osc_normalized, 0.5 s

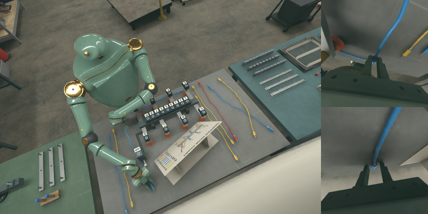R 726 -278 17, 71 6 -70, -8 100 1, 31. L 249 -145 61, -33 9 -94, -26 -97 0, 15. Base. Camera 887 -159 1087, -43 25 -87, 67 73 -13

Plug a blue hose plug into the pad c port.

[0.007, 0.000, -0.011, -0.013, -0.001, 0.001, 1.00, 0.000, 0.000, 0.000, 0.000, 0.000, 0.000, 1.00, 0.000, 0.000, 0.000]
